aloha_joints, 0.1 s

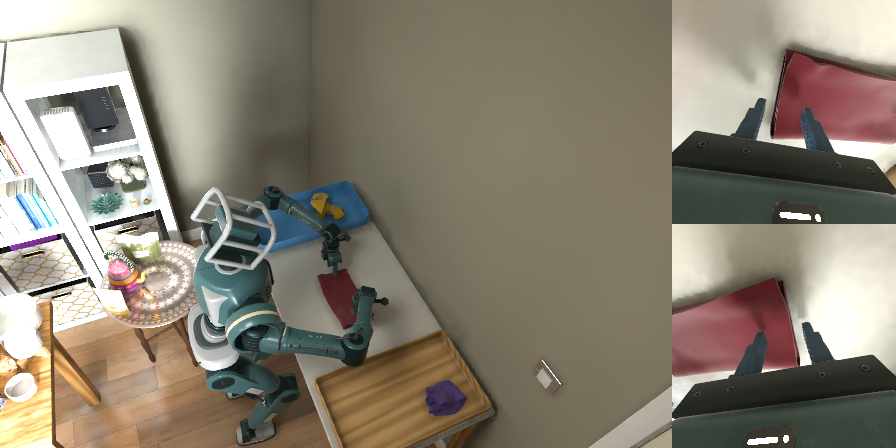R joints 87 32 -108 91 -88 63 56, 482 -111 802, 0 15 -99, 3 -99 -15, 50. L joints 72 42 -86 98 -100 76 58, 464 153 812, 1 -15 -99, 3 -99 15, 50. Torso joints 355. Base. Camera -39 -993 2451, 28 62 -73, 93 -36 4
[1.249, 0.733, -1.496, 1.711, -1.748, 1.335, 1.004, 0.45, 1.519, 0.551, -1.890, 1.582, -1.540, 1.099, 0.982, 0.45, 0.355, 0.000, 0.000, 0.000]

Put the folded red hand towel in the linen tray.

[1.248, 0.733, -1.496, 1.711, -1.749, 1.335, 1.005, 0.45, 1.519, 0.552, -1.894, 1.604, -1.548, 1.096, 1.004, 0.45, 0.355, 0.000, 0.000, 0.000]
